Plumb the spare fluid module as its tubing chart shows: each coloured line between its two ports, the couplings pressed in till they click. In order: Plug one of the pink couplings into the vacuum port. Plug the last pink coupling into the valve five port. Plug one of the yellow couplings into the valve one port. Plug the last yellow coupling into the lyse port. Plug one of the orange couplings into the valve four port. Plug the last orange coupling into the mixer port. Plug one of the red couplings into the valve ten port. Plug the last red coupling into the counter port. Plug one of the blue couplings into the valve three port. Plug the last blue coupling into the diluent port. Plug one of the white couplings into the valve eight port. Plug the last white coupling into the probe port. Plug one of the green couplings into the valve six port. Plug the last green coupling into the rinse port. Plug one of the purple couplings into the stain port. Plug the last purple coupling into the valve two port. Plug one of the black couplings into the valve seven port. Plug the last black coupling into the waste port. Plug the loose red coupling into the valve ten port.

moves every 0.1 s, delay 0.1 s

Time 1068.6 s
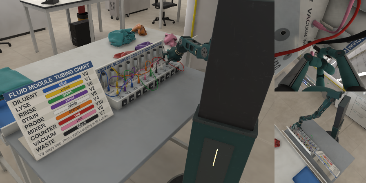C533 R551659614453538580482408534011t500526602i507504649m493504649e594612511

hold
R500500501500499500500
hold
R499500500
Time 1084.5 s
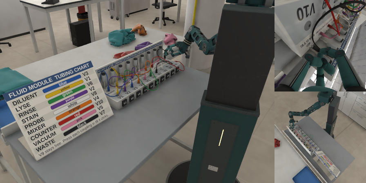C533 R553661617409539483462408495011t500526602i507504649m493504649e610625560

hold
hold
R499504500498501502500
R498507501496501504500
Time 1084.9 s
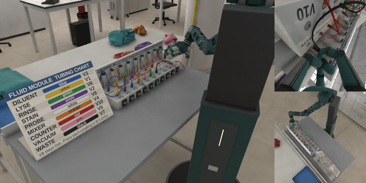C533 R553661617409539484462408495011t500526602i507504649m493504649e610625560

R497507501
R496505502
R495505501
R495505501
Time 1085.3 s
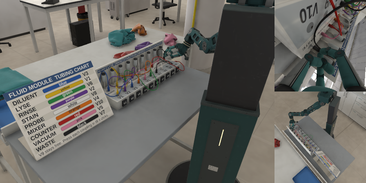C533 R551664617408535483465406498011t500526603i507504649m493504649e610624562

R497504501500500500500
R500504500
hold
hold
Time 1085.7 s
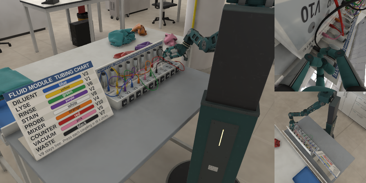C533 R550665618408534483465406498011t500526602i507504649m493504649e609623563

hold
hold
hold
hold
